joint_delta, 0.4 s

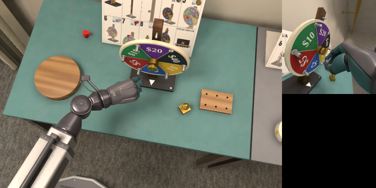R joints 15 82 11 101 39 -70, 666 -287 212, 58 -39 -72, 18 -80 58, 2, tips 15 40 122, 24 61 122, 7 52 123, -8 29 64, -17 30 57. Torso joints 703. Base. Camera 315 -360 1131, 31 5 -95, 16 -99 0

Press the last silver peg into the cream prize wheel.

R551457504159461861498t502507498i499493498m500501500r500500499l501500501 B500500500
